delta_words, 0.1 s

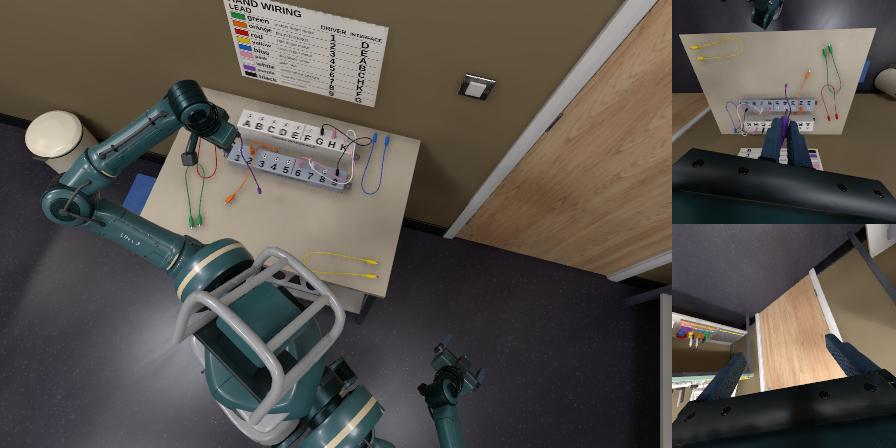R 387 1245 91, 52 71 48, -68 0 73, 110. L -228 877 521, 8 98 16, -87 -1 49, 10. Base. Camera 1344, 3 93 35, 100 -3 0

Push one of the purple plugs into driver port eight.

R right 0 L right 34 down 1 near 21 ccw 1 close 10 B500500500
